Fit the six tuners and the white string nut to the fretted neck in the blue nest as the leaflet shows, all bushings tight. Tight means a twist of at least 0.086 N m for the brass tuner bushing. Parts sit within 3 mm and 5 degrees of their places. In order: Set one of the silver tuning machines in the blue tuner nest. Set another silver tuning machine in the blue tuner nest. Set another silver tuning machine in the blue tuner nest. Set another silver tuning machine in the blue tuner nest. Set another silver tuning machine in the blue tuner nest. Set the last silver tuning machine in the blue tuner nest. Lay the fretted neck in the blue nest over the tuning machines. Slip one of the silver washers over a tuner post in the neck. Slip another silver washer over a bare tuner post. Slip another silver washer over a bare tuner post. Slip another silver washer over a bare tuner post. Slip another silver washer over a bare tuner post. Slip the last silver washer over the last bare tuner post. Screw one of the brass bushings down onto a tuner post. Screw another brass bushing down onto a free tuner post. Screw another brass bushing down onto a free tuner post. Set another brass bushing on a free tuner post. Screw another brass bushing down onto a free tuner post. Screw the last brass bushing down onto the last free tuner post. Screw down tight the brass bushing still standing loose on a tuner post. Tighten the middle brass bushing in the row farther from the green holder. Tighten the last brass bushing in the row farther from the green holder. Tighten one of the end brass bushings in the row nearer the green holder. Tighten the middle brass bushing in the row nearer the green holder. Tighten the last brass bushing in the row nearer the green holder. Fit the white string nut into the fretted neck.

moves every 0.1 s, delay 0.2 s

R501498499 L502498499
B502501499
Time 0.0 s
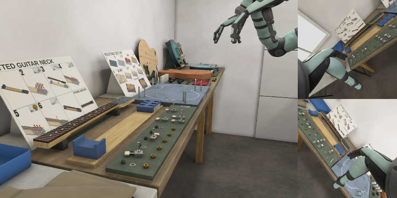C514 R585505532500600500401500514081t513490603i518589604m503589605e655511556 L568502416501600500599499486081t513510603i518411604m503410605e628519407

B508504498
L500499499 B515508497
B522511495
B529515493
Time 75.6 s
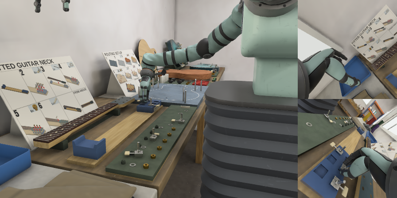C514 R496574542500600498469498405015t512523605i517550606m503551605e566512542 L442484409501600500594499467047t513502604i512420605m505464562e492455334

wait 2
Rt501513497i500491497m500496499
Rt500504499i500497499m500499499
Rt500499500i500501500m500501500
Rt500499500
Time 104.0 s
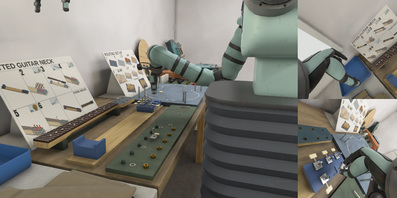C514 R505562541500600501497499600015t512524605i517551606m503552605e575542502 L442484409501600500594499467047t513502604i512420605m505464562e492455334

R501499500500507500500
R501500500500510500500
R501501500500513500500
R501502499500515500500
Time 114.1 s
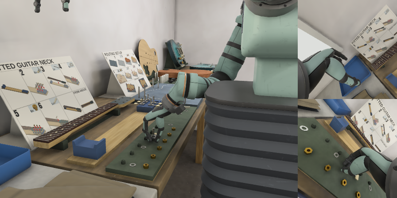C514 R503579437499600500405499532006t513530605i518549605m503548606e569542490 L441484409501600500594499467047t513502604i512420605m505464562e492455334

R503498507
R503498507
R503499506
R503498505t500499500m500501500
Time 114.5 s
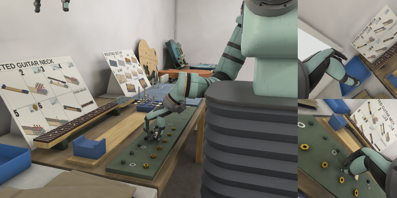C514 R504579439499600500405499532006t513530605i518549605m503548606e571543492 L442484409501600500594499467047t513502604i512420605m505464562e492455334

R502496505
R502494504t500498500i500501500m500502500
R501492501t500499500
R500491500t500499500i500502500e496499500
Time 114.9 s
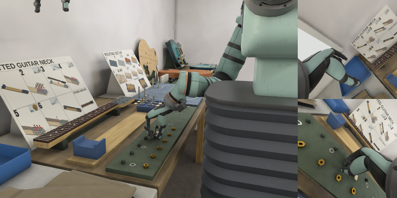C514 R505579442499600500405499532007t513529605i518549605m503549606e572543494 L441484409501600500594499467047t513502604i512420605m505464562e492455334

R500493500
R501495500
R501497500
R501498500
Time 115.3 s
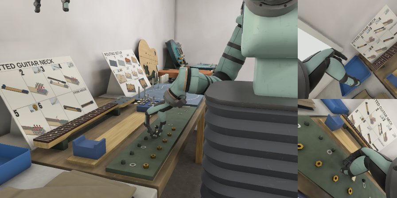C514 R504576441499600500405499532010t513528605i518551605m503550606e571543493 L441484409501600500594499467047t513502604i512420605m505464562e492455334

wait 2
Rt500499500m500501500
Rt500498500i500502500m500502500
R500498501500501500500t500497500i500503500m500503500
R499498501500502500500t500498500i500502500m500502500
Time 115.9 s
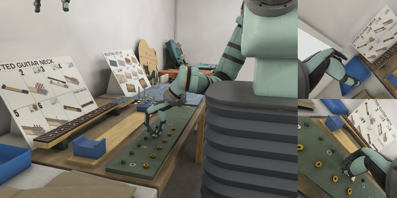C514 R504575441499600500405499532011t512527605i518551605m503551606e571543493 L441484409501600500594499467047t513502604i512420605m505464562e492455334

R499498501500503500500t500495500i500505500m500505500
R499498502500503500500t500498500i500501500m500502500
R499498502500503501500t500493500i500506500m500506500
R499498503500502501500t500499500i500501500m500501500
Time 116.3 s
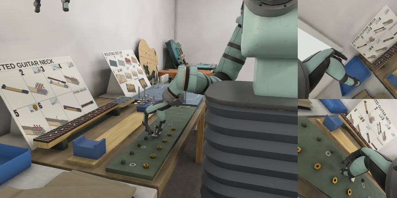C514 R503575442500600500407500536019t512523605i518555605m503555606e571543491 L441484409501600500594499467047t513502604i512420605m505464562e492455334

R500498504500502500500t500494500i500506500m500506500
R502499506t500499500i500501500m500501500
R503499508t500496500i500504500m500504500
R504499509
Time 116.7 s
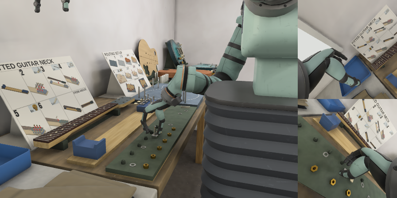C514 R503575444499600500408499539028t512519605i518559605m503560606e572543491 L441484409501600500594499467047t513502604i512420605m505464562e492455334

R504499509
R504499508
R503499505
R502499503
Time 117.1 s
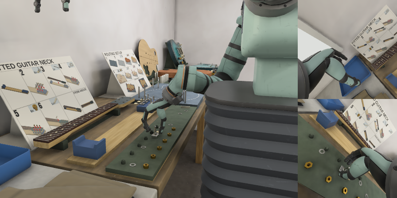C514 R504575447499600500408499539032t512517605i518562605m503562606e574544495 L442484409501600500594499467047t513502604i512420605m505464562e492455334

hold
hold
hold
R501500501
R501501500t501500500i500499500m500499500
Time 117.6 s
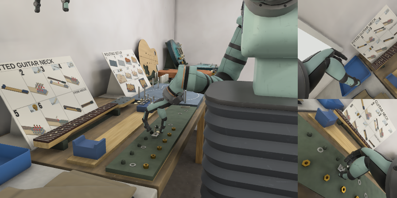C514 R504575448499600500408499539032t512517605i518562605m503562606e574544495 L441484409501600500594499467047t513502604i512420605m505464562e492455334

R501503500
R501505500t500501500
R501506500t500501500
R501506500i500499500m500499500e497498503
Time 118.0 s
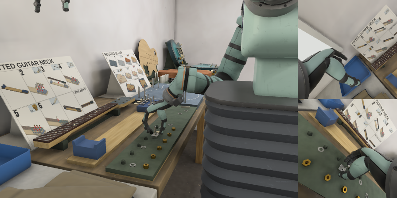C514 R504577447499600500408499539031t513517605i518561605m503561606e574544495 L442484409501600500594499467047t513502604i512420605m505464562e492455334

R501504501t500501500e497498503
R501501501e499499501
Re499500500
hold
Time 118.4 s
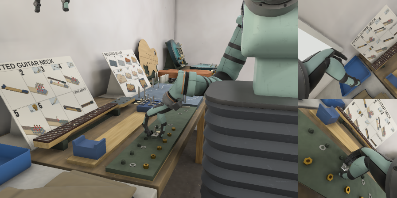C514 R504580447499600500408499539029t513518605i518560605m503560606e573543496 L442484409501600500594499467047t513502604i512420605m505464562e492455334

hold
Rt500504500i500497500m500496500
Rt500506500i500494500m500494500
R501499501500501500500
Rt500505500i500494500m500494500
Rt500505500i500494500m500494500
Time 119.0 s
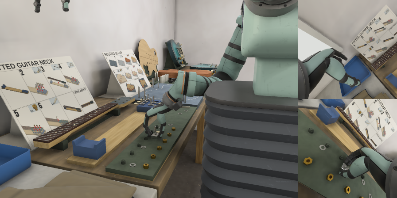C514 R504580447499600500408499539020t513523605i518555606m503555606e573543496 L441484409501600500594499467047t513502604i512420605m505464562e492455334

Rt500501500i500498500m500499500
R502499500t500507498i500496499m500498499
Rt501514495i500493497m500497497
Rt502518494i500490496m500494497
